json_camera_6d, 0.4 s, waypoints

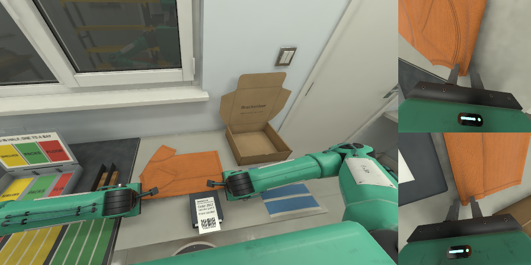R 124 254 633, -6 39 92, -13 -91 38, 27. L -256 292 593, -6 39 92, 13 91 -39, 27. Base. Camera 647, 0 -73 -68
{"right": {"position": [0.124, 0.254, 0.633], "rotation": [-0.989, 0.099, -0.107, -0.133, -0.914, 0.383], "gripper": 0.027}, "left": {"position": [-0.256, 0.292, 0.593], "rotation": [0.990, -0.097, 0.104, 0.131, 0.914, -0.385], "gripper": 0.027}, "base": [0.000, 0.000, 0.000]}

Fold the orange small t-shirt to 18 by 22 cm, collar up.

{"right": {"position": [0.126, 0.245, 0.601], "rotation": [-0.989, 0.099, -0.108, -0.133, -0.914, 0.383], "gripper": 0.033}, "left": {"position": [-0.253, 0.282, 0.561], "rotation": [0.990, -0.097, 0.105, 0.130, 0.914, -0.385], "gripper": 0.033}, "base": [0.000, 0.000, 0.000]}
